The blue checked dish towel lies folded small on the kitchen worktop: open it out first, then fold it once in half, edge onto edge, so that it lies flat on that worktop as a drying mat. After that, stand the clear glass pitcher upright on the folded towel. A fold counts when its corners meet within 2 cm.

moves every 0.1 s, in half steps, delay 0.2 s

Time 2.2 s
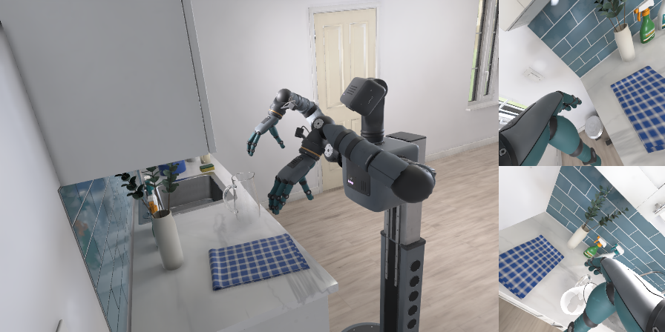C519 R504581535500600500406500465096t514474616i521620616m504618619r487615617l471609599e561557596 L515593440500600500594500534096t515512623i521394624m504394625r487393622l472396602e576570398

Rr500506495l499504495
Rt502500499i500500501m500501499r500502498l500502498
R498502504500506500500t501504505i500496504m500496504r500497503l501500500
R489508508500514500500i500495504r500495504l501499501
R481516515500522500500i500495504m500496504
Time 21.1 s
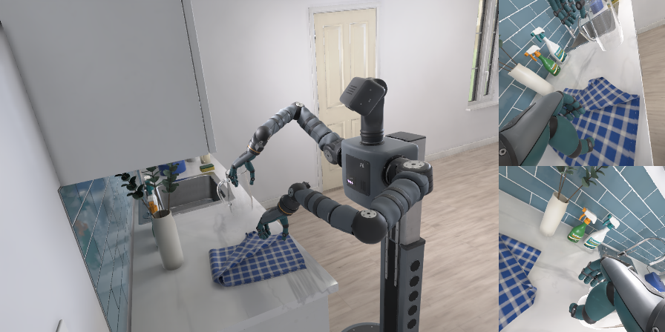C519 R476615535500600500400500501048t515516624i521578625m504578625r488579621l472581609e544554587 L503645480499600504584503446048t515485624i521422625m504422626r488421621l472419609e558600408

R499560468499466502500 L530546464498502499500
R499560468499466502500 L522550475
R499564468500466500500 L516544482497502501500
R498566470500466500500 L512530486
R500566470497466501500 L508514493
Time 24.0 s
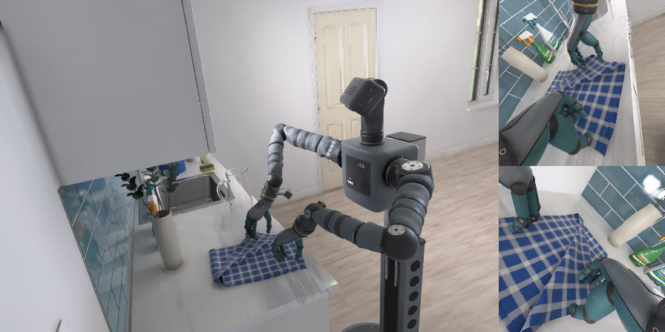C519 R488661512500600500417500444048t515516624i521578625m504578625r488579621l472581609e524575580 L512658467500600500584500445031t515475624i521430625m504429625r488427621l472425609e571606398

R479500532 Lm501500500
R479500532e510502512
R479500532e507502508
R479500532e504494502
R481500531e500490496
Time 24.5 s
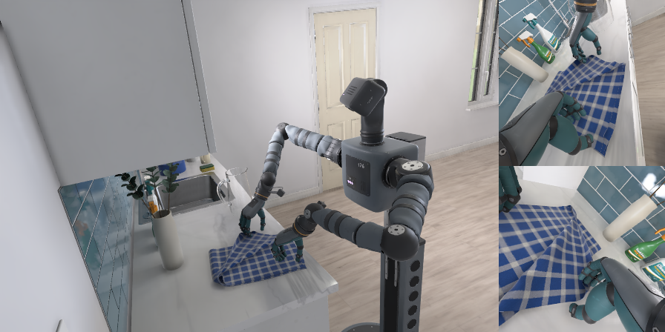C519 R482662521500600500417500444048t515516624i521578625m504578625r488579621l472581609e527575584 L512658467500600500584500445036t515479625i521428626m504428625r488427621l472425609e571606398

R482500529e499486493
R481496528
R482480525
R488464514500498500500
R499460486502494501500
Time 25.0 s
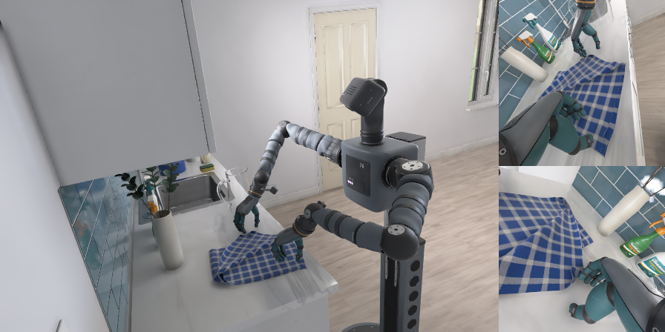C519 R475662530500600500417500444048t515516624i521578625m504578625r488579621l472581609e529572585 L512658467500600500584500445036t515479625i521428626m504428625r488427621l472425609e571606398

R507468456501492503500 L503500499
R515480447500492500500 L503510499
R514490456500492500500 L504518502
R510494472 L504514502
hold
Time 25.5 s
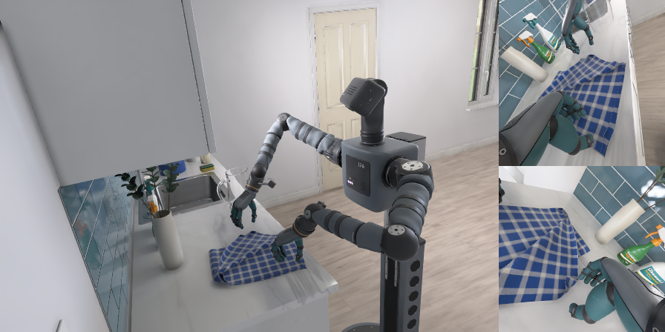C519 R474654525500600500420500440048t515516624i521578625m504578625r488579621l472581609e528563578 L512659467500600500584500445036t515479625i521428626m504428625r488427621l472425609e571606398

hold
hold
R523504487
R542508477
R549514471500500500500
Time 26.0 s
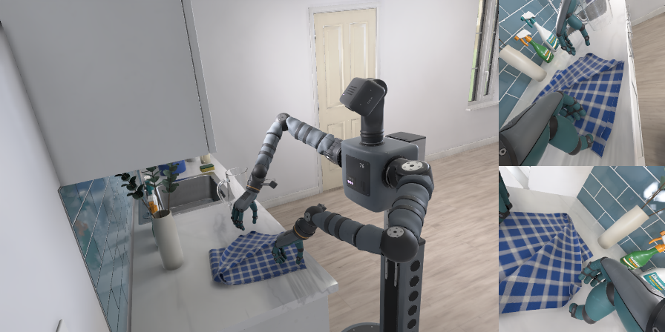C519 R475653521499600500422499438048t515516624i521578625m504578625r488579621l472581609e527563577 L512661468500600500584500445036t515479625i521428626m504428625r488427621l472425609e571607399

R548520473
R530528486
R508532502 L503500499
R497526514
R493514521
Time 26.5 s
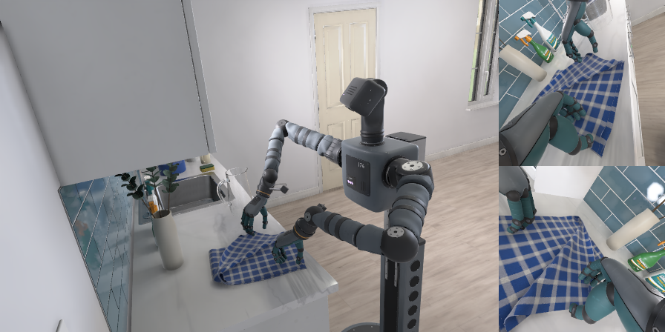C519 R486658515500600500422500438048t515516624i521578625m504578625r488579621l472581609e526572582 L512661467500600500584500445036t515479625i521428626m504428625r488427621l472425609e571607399

R491506527
R488502527
R491500527
R490498528
R489498530
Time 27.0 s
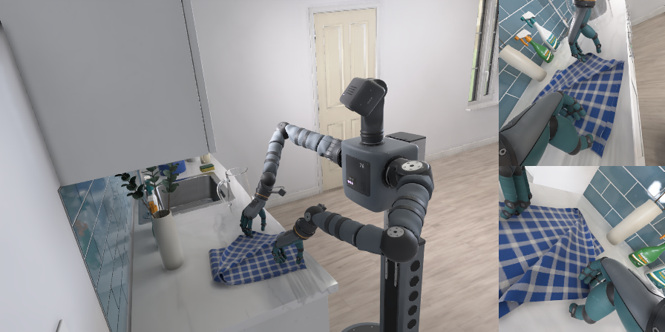C519 R483663521500600500422500438048t515516624i521578625m504578625r488579621l472581609e527574584 L512661468500600500584500445036t515479625i521428626m504428625r488427621l472425609e571607399

R489498530
R490500528
R490500528
R490500528
R489498530
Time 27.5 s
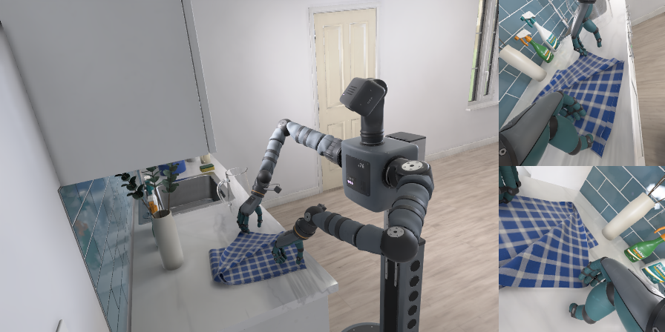C519 R479663529500600499422499438048t515516624i521578625m504578625r488579621l472581609e529571585 L512661468500600500584500445036t515479625i521428626m504428625r488427621l472425609e571607399

R489496530
R491494527
R492480519
R492466511
R494458503
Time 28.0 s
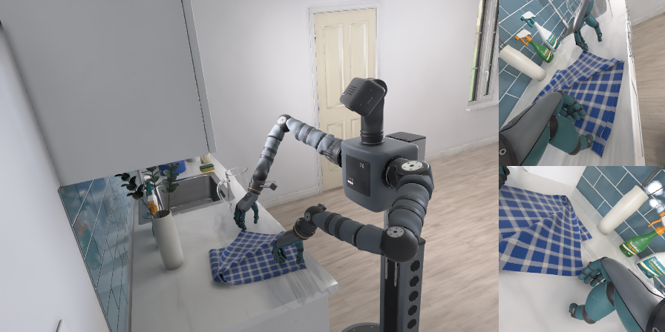C519 R476662538500600499422499438048t515516624i521578625m504578625r488579621l472581609e529565581 L512661468500600500584500445036t515479625i521428626m504428625r488427621l472425609e571607399

R498460499
R501474498
hold
hold
hold
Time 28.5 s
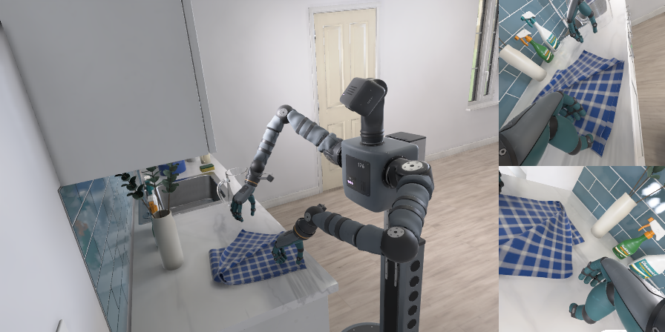C519 R474653539500600500422499438048t515516624i521578625m504578625r488579621l472581609e529553570 L512661467500600500584500445036t515479625i521428626m504428625r488427621l472425609e571607399

hold
hold
R504500497
hold
hold
hold
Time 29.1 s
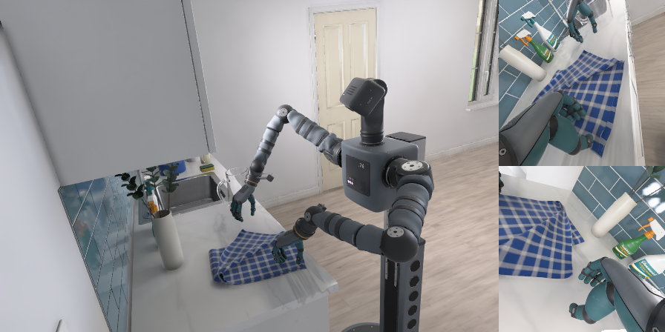C519 R473653539500600500422500438048t515516624i521578625m504578625r488579621l472581609e529553570 L512661468500600500584500445036t515479625i521428626m504428625r488427621l472425609e571607399

L503502499
L503506499
L503510499
L503512499
L503512499
L504510500
L503500499
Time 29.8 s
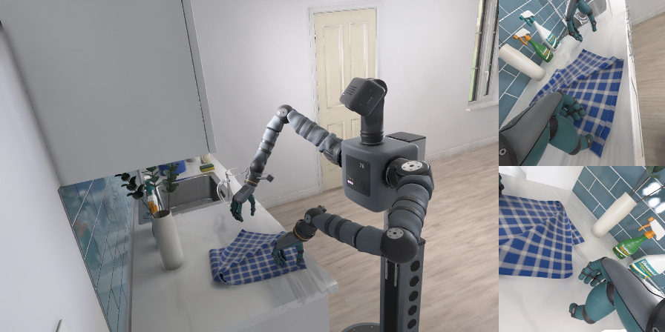C519 R473653539500600500422500438048t515516624i521578625m504578625r488579621l472581609e529553570 L512663468500600500584500445036t515479625i521428626m504428625r488427621l472425609e571608399

hold
L503500499
Lt500499499
hold
hold
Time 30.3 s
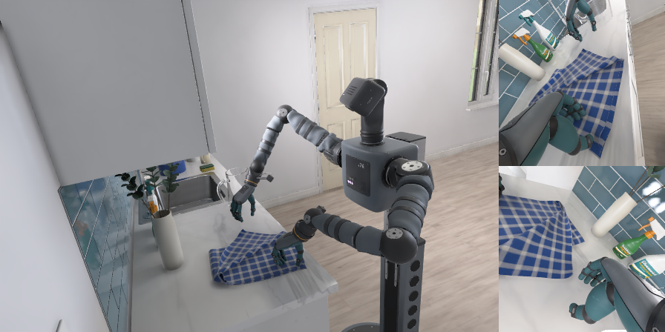C519 R473654539500600500422500438048t515516624i521578625m504578625r488579621l472581609e529553570 L512663468500600500584500445037t515479625i521428626m504428625r488427621l472425609e571608399

L504500497t500504500i500496500m500496500r500497500l500496500
L504502497t500507500i500494500m500494500r500494500l500494500
L506502497t500508500r500495500
L506502497t500507500i500496500
L506502497
L506502497t500504501i500498500
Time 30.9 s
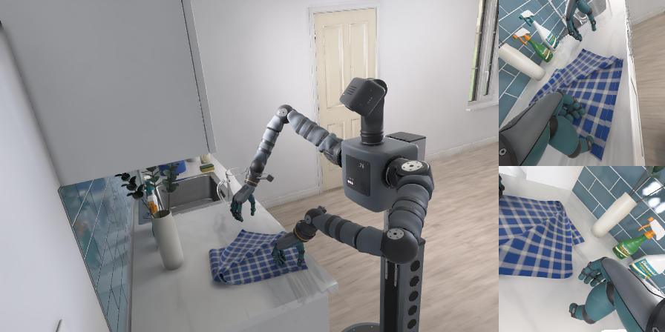C519 R473653539500600500422500438048t515516624i521578625m504578625r488579621l472581609e529553570 L512663467500600500584500445045t515483624i521423626m504423625r488422621l472420609e571609399

hold
L504504497
L504504497
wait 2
Lt500497500i500504500m500504500r500504500l500504500
Lt500495500i500505500r500505500l500505500
Li500505500m500505500r500505500
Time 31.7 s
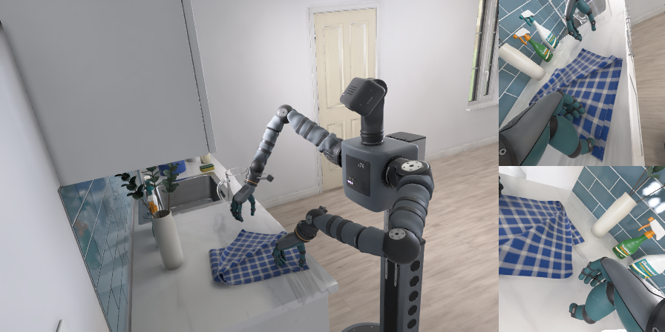C519 R473653539500600500422500438048t515516624i521578625m504578625r488579621l472581609e529553570 L513663467500600500584500445049t515485624i521421626m504422625r488421621l472419609e572609398

L504502497t500495500i500506500m500505500r500505500l500505500
Lt500495500i500506500m500505500r500505500l500505500
Lt500495500i500506500m500505500r500505500l500505500
Lt500495500i500506500m500505500r500505500l500505500
Lt500495500i500506500m500505500r500505500l500505500
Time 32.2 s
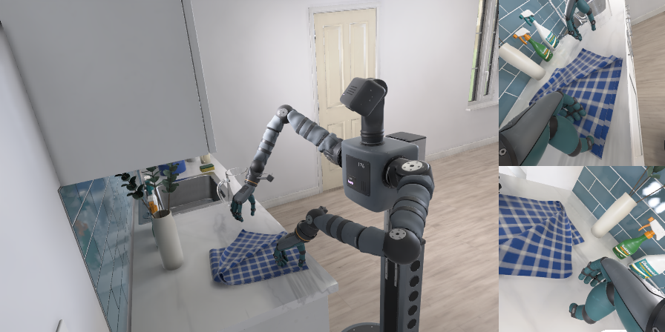C519 R474653539500600500422500438048t515516624i521578625m504578625r488579621l472581609e529553570 L513663467500600500584500445038t515482625i521428626m504429625r488429621l472427609e572608398

Lt500494500i500506500m500505500r500505500l501505500
Lt500494500i500507500m500505500r500505500l501506500
Lt500493499i500507499m500505500r500505500l500505500
Lt500493499i500508499m500505500r500505500l500505500
L503502499t500494499i500507499m500505500r500505500l500505500
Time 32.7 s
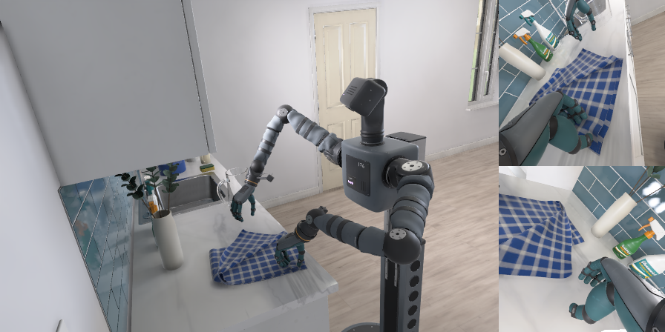C519 R474653539500600500422500438048t515516624i521578625m504578625r488579621l472581609e529553570 L513663467500600500584500445025t515476625i521436626m504437625r488437622l473434609e572608398

Lt500495500i500505500m500505500r500505500l500505500
Lt500496500i500505500m500505500r500505500l500505500
Lt500495500i500505500m500505500r500505500l500505500
Lt500494500i500505500m500505500r500505500l500505500
Lt500494500i500505499m500506500r500505500l500506500
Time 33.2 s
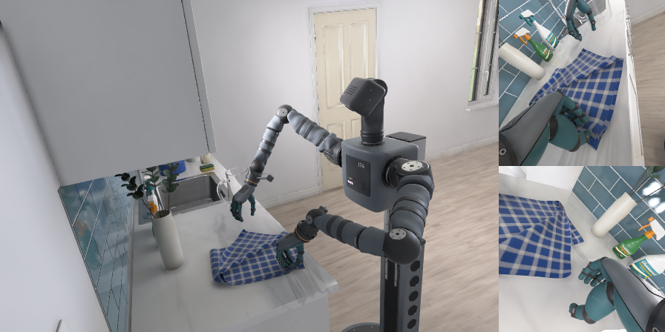C519 R473653539500600500422500438048t515516624i521578625m504578625r488579621l472581609e529553570 L513663467500600500584500445011t515470624i521445626m504444626r488444622l472442609e572608398

Lt500494500i500505499m500506500r500505500l500506500
L503504499t500493500m500506499r500504500
Lt500492500
L503502499t500491499
Lt501487496i499504498m500504498
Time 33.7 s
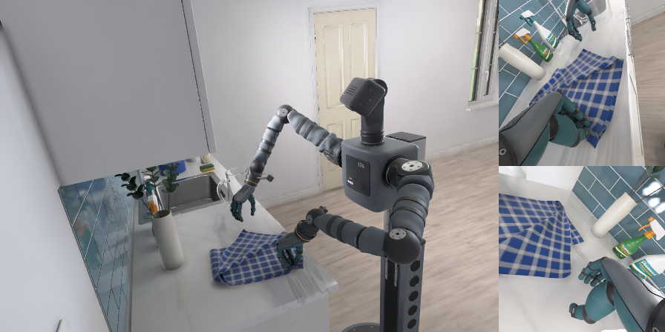C519 R473653539500600500422500438048t515516624i521578625m504578625r488579621l472581609e529553570 L513663467500600500584500445000t515465625i521452625m504451626r487452622l472451610e572608398

Lt503474489i498512495m500507497
Lt505464480i498519490m501510494
Lt506465481i499521490m501509495
hold
hold
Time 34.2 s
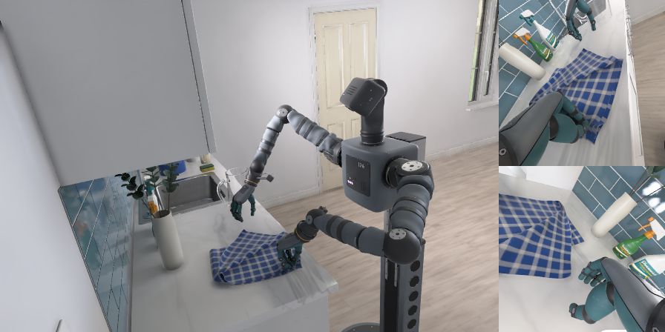C519 R473654539500600500422500438048t515516624i521578625m504578625r488579621l472581609e529553570 L513663467500600500584500445000t513457624i518450625m503455625r488453622l472451609e572608398

Li497522489
L504502500
L504504500
L503504499
L503504499
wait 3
R501500480 L502492501
R501502460500498500500 L499478502
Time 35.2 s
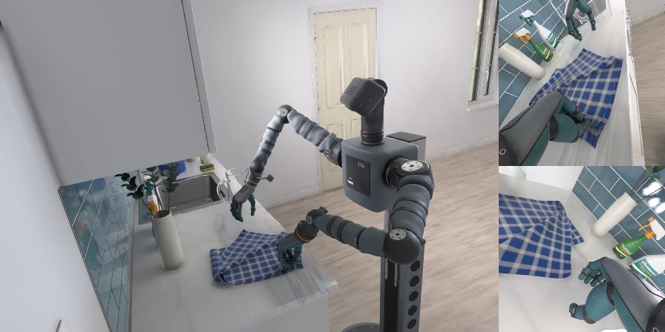C519 R474653539500600500422500438048t515516624i521578625m504578625r488579621l472581609e529553570 L513663467500600500584500445000t514455623i522451625m505456624r488453622l472451609e572609398

R499504441500496500500 L497468501
R499506429500496500500 L499466502
R499508434 L499466502
R501510446499498502500 L499466502t500503501i499501499m499496501r500498500l500499500
R501518464499498502500 L499468502i499499500m499494501r500496500l500496500
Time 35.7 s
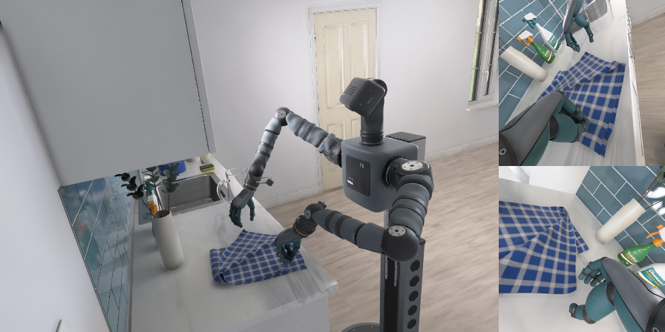C519 R472655527500600500423500436048t515516624i521578625m504578625r488579621l472581609e526556567 L512658467500600500584500445000t515455623i522451625m505456624r488453622l472451609e571606398

R502522479 L501474503t500497499i499503498m499496500
R503516490 L501484503t502481492i498512495m500501498r500498500
Lt503478490i498514494m501504497
Lt502486494i499510496m501502499
Lt501497498i500506498m500500501
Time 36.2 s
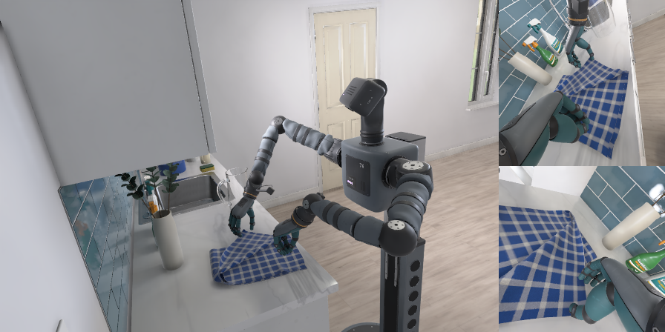C519 R472659518500600500424500435048t515516624i521578625m504578625r488579621l472581609e522565570 L511650468500600500584500445000t515456624i522448626m504452624r488449622l472448609e570603398

Lt500501500i500503499m499499501
hold
Lt500500499
L502502496i500503499
Lt500499499
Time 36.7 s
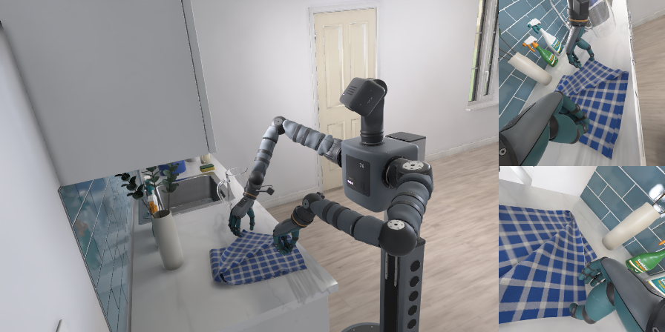C519 R472659518500600499424499435048t515516624i521578625m504578625r488579621l472581609e522565571 L511650468500600500584500445000t515457623i522448626m504451625r488449622l472448609e569603398

L503500499
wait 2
L503506499t500501500i500499500m500497500r500497500l500497500
L504512497t500512502i501488502m500491501r500491500l499490501
L504516497t500524501i500477501m499477501r500481501l498479501
L504516497t500526501i500478501m501475501r500479500l500480500
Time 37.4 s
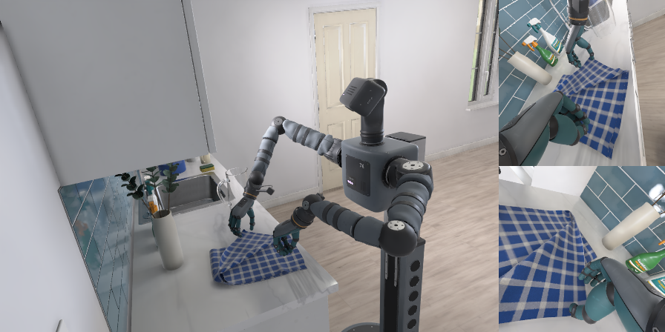C519 R472659518500600499424499435048t515516624i521578625m504578625r488579621l472581609e522565571 L511652468500600500584500445000t514458623i522448626m503449625r488448622l472446609e570603398

L505516498i499484499m501482500
L505516498t500508500m501491499r500490499l501491499
L504516497i499497499m500497499l501494499
L504516497
L504516497t501499500i499500499
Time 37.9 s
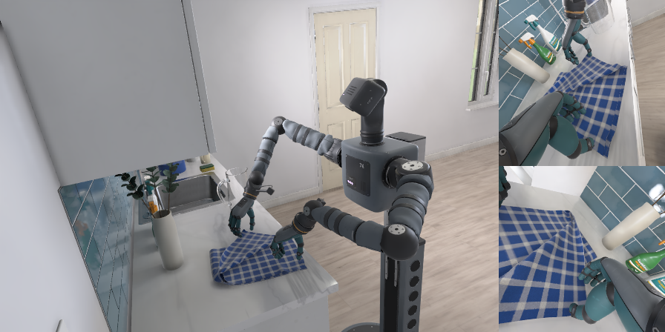C519 R472659518500600499424499435048t515516624i521578625m504578625r488579621l472581609e522565571 L512656467500600500584500445048t514485624i522422626m504423626r487424622l472422610e571605398

L503514499r500499500
L503514499
L504514497
hold
L503502499
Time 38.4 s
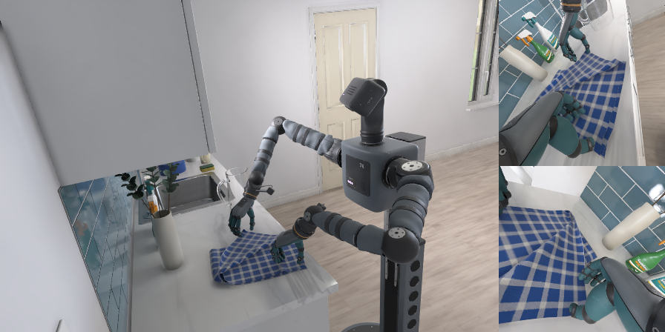C519 R472659518500600499424499435048t515516624i521578625m504578625r488579621l472581609e522565571 L512660467500600500584500445047t515484624i521422625m504422625r487422621l472420609e571608398

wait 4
L504498500
hold
L503498499
hold
hold
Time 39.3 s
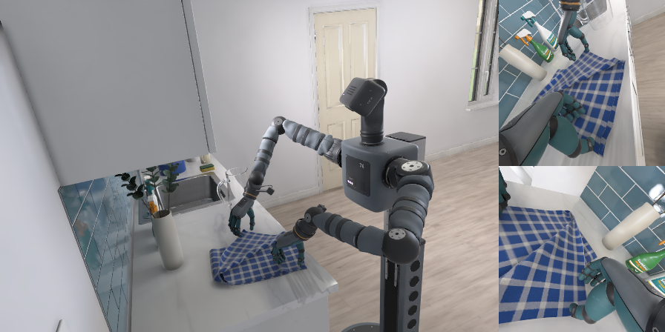C519 R472659518500600499424499435048t515516624i521578625m504578625r488579621l472581609e522565571 L512661467500600500584500445047t515484624i521422625m504422625r487422621l472420609e571608398

hold
L502504501
L502508501
L503512499
L503512499
L504512500
L505512498
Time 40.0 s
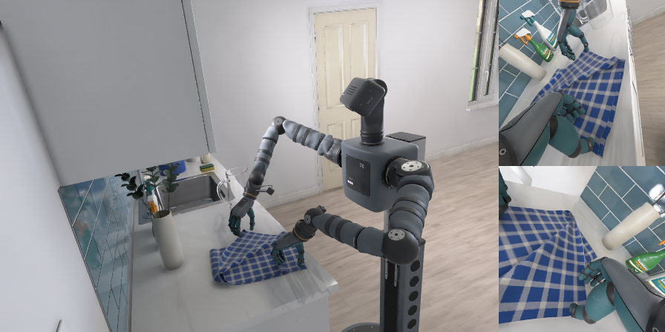C519 R472659518500600499424499435048t515516624i521578625m504578625r488579621l472581609e522565571 L512663467500600500584500445047t515484624i521422625m504422625r487422621l472420609e571609399

L503500499
hold
L503500499
hold
hold
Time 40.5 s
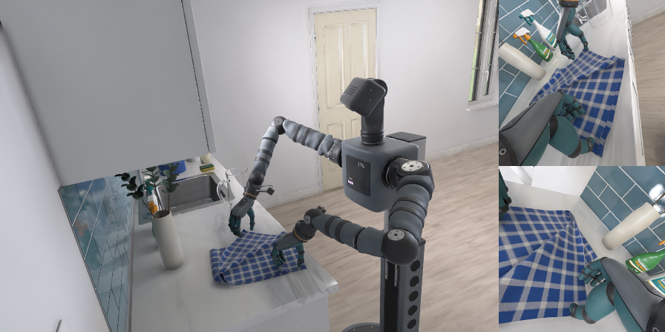C519 R472659518500600499424499435048t515516624i521578625m504578625r488579621l472581609e522565570 L511663467500600500584500445047t515485624i521422625m504422625r487422621l472420609e571609399

hold
Lt500497500i500503500m500503500r500503500l500504500
Lt500495500i500505500m500505500r500505500l500506500
Ll500506500
Lt500496500i500505500m500505500r500505500l500506500
L503502499t500496500i500505500m500505500r500505500l500506500
Lt500496500m500505500r500505500l500506500
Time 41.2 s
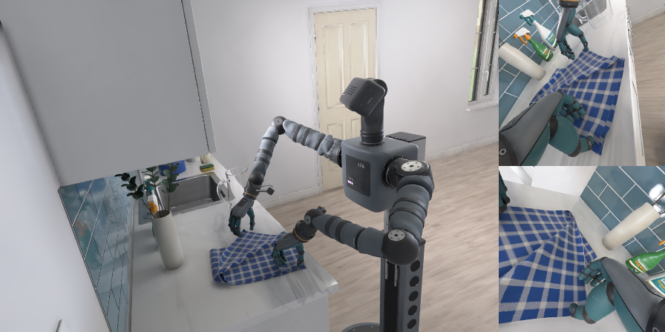C519 R472659518500600499424499435048t515516624i521578625m504578625r488579621l472581609e522565571 L512663467500600500584500445040t515481624i521426625m504426625r487426621l472425609e571609399

L503500499t500496500i500505500m500505500r500505500l500505500
Lt500495500i500505500m500505500r500505500l500505500
Lt500495500i500505500m500505500r500505500l500505500
Lt500495500i500505500m500505500r500505500l501505500
L503502499t500494500i500505500m500505500r500505500l501505500
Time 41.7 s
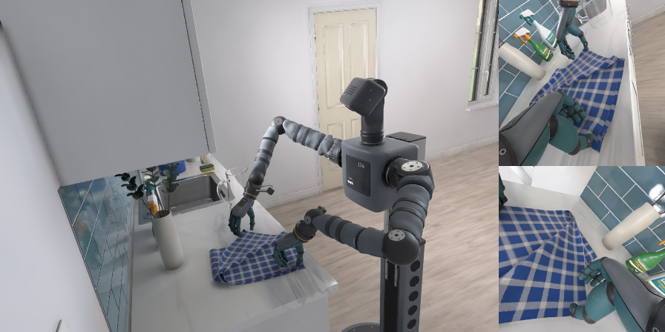C519 R472659518500600499424499435048t515516624i521578625m504578625r488579621l472581609e522565571 L512663467500600500584500445029t515478625i521433625m504434625r487433621l472433609e571609399

Lt500494500i501505500m500505500r500505500l500505500
Lt500494500i501505500m500505500r500505500l500505500
Lt500494500i500505500m500505500r500505500l500505500
L503500499t500493500i500505500m500505500r500505500l500505500
Lt500493500i500506500m500505500r500505500l500505500
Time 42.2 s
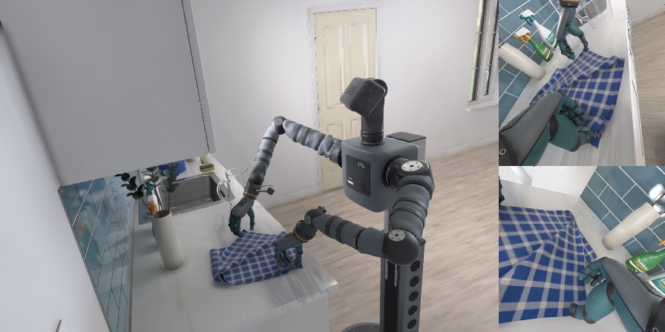C519 R472659518500600499424499435048t515516624i521578625m504578625r488579621l472581609e522565571 L512663467500600500584500445015t515471625i521441625m504441625r487441621l472441609e572609399

L502502501t500492499i500506500m500505500r500505500l500505500
Lt500492499i500506499m500505500r500505500l500505500
Lt500492499i500507498m500506499r500505500
Lm500506499r500505500
Lt500492499
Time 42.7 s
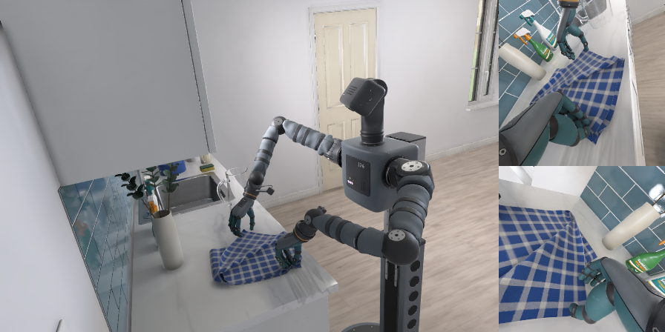C519 R472659518500600499424499435048t515516624i521578625m504578625r488579621l472581609e522565571 L512663467500600500584500445000t515464625i521449626m504448626r487449622l472449609e571609399

Lt501488496i499503499m501504498
Lt503474489i498510496m501507496
L503502499t504463481i497517492m501511494
Lt506465480i497521490m501510494
Lt506468482
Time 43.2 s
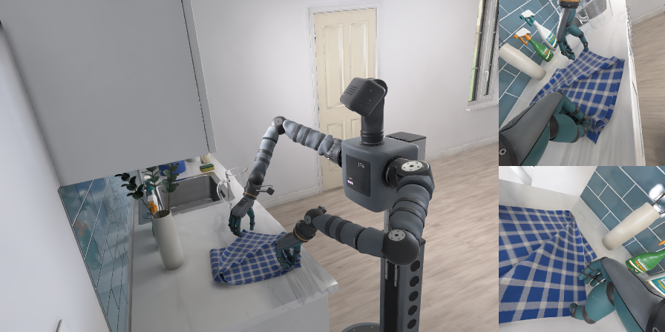C519 R472659518500600499424499435048t515516624i521578625m504578625r488579621l472581609e522565571 L512663467500600500584500445000t514458624i521450625m504452625r487453622l472451609e571609399

Lt506469483
hold
Lt506469482m502509495
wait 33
L502488501
L502474501
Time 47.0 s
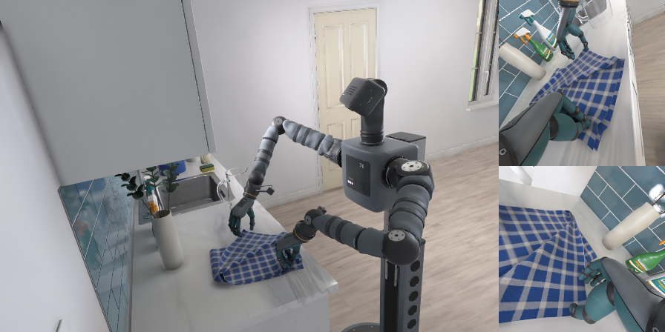C519 R472659518500600499424499435048t515516624i521578625m504578625r488579621l472581609e522565571 L512663467500600500584500445000t513452623i522452625m503454625r487453622l472451609e572609399

L499468502500498500500
L498468499
L500472500
L500476500t502505502i499498501m501496501r500496500l500496500
L502486501t501505501i500497501m500496501
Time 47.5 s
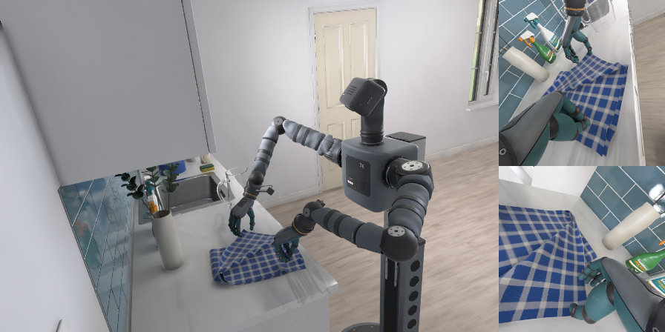C519 R472659518500600499424499435048t515516624i521578625m504578625r488579621l472581609e522565571 L511656467500600500584500446000t513452623i522452625m503453625r487453622l472451609e571607399

Lt500505501m500496501
Lt500501499i500502499
L503498499
Lt500499499i500502499
Lt500498499r500499500
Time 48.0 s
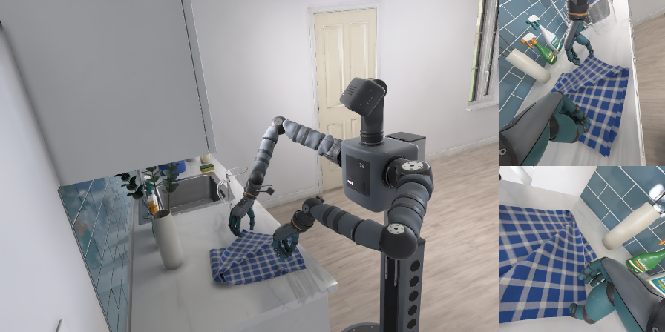C519 R472659518500600499424499435048t515516624i521578625m504578625r488579621l472581609e522565571 L511654467500600500584500446000t514456623i522448626m504450625r487450622l472447609e570605399

L501500498500496500500t500509502i501493502m499490502r499490502l498491502
L499502497500490500500t499528503i501475503m499475503r499474502l498476503
L500502496500484500500t500537502i502464502m499462501r499464500l501466500
L500502496500480500500t500534499i500470498m501472498r501473499l502475498
L498502495500478500500t501520498i498482497l501486497
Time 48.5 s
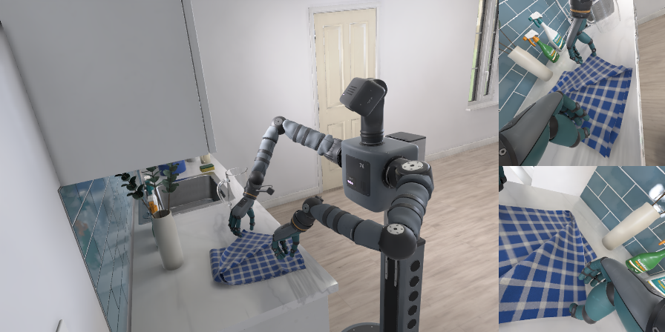C519 R472659518500600499424499435048t515516624i521578625m504578625r488579621l472581609e522565571 L510654467500600500587500450023t514472626i524433629m502433628r486433624l469431612e570605399

L497502494499478502500m501493498r501492499l501492497
L497502494499476502500t501502500i497497499
L497504496500476500500
L497504496500476500500i499500499
L498502495500476500500
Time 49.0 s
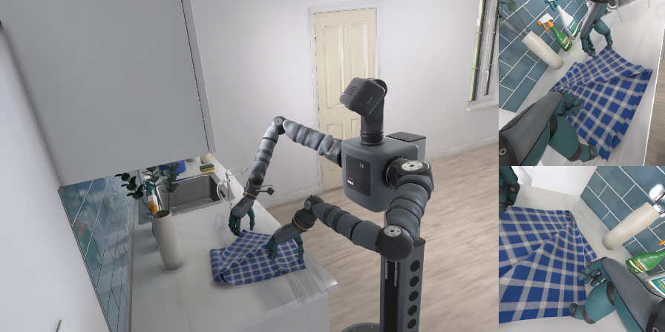C519 R472659518500600499424499435048t515516624i521578625m504578625r488579621l472581609e522565571 L509655465500600500595500470074t515498624i521409626m503409625r487408622l473410609e569607400

L498502495500478500500
L497504494500478500500e488500510
L497504494500476500500
L497502494499476502500
L498502495500476500500
